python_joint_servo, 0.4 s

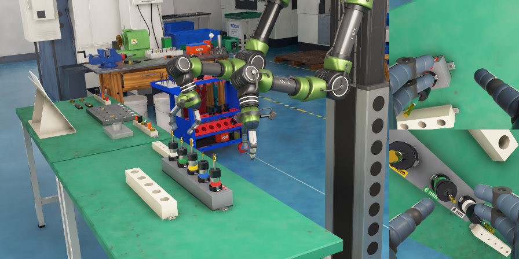R joints -8 25 77 23 -113 55, 627 -129 214, 27 -13 -95, 70 -65 29, 43, tips 0 -30 145, 12 30 147, -12 30 147. L joints -2 13 95 -31 -95 -117, 558 243 218, -6 -11 -99, 39 91 -13, 44, tips 0 31 145, 12 -30 147, -12 -30 147. Torso joints 844. Base. Camera 1397 1587 781, -41 -86 -29, -89 45 -6
right.servo_j([-0.137, 0.438, 1.352, 0.393, -1.966, 0.961])
right.gripper.move(0.043)
right.move_thumb(0.000, -0.030, 0.145)
right.move_index(0.012, 0.030, 0.147)
right.move_middle(-0.012, 0.030, 0.147)
left.servo_j([-0.039, 0.229, 1.661, -0.535, -1.655, -2.049])
left.gripper.move(0.044)
left.move_thumb(0.000, 0.031, 0.145)
left.move_index(0.012, -0.030, 0.147)
left.move_middle(-0.012, -0.030, 0.147)
torso.move(0.844)
base.move(0.000, 0.000, 0.000)

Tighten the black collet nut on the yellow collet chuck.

right.servo_j([-0.199, 0.328, 1.508, 0.002, -1.975, -0.004])
right.gripper.move(0.044)
right.move_thumb(0.000, -0.031, 0.146)
left.servo_j([0.184, 0.069, 1.829, -0.607, -1.633, -2.065])
